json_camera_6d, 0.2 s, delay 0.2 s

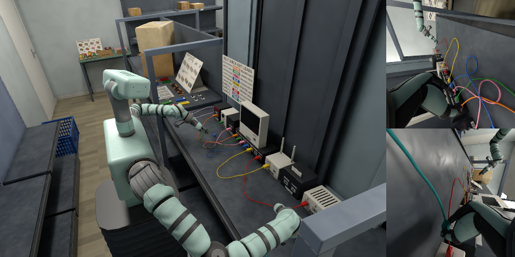R 391 353 978, 68 39 63, -46 -44 77, 4, tips 13 28 104, 14 51 105, 6 37 53. L 70 15 1408, 61 36 71, -58 -41 71, 14, tips 13 -20 104, 13 -58 105, 5 -36 62. Base. Camera 882, -7 -84 -53
{"right": {"position": [0.391, 0.353, 0.978], "rotation": [-0.576, 0.808, 0.122, -0.461, -0.444, 0.768], "gripper": 0.004, "thumb": [0.013, 0.028, 0.104], "index": [0.014, 0.051, 0.105], "middle": [0.006, 0.037, 0.053]}, "left": {"position": [0.070, 0.015, 1.408], "rotation": [-0.540, 0.840, 0.044, -0.578, -0.409, 0.706], "gripper": 0.014, "thumb": [0.013, -0.020, 0.104], "index": [0.013, -0.058, 0.105], "middle": [0.005, -0.036, 0.062]}, "base": [0.000, 0.000, 0.000]}

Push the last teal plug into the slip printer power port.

{"right": {"position": [0.387, 0.288, 1.011], "rotation": [-0.597, 0.787, 0.153, -0.405, -0.461, 0.790], "gripper": 0.000, "thumb": [0.015, 0.044, 0.098], "index": [0.016, 0.035, 0.099], "middle": [0.006, 0.037, 0.053]}, "left": {"position": [0.070, 0.015, 1.408], "rotation": [-0.540, 0.841, 0.043, -0.578, -0.408, 0.707], "gripper": 0.014, "thumb": [0.012, -0.020, 0.104], "index": [0.013, -0.058, 0.105], "middle": [0.005, -0.037, 0.062]}, "base": [0.000, 0.000, 0.000]}
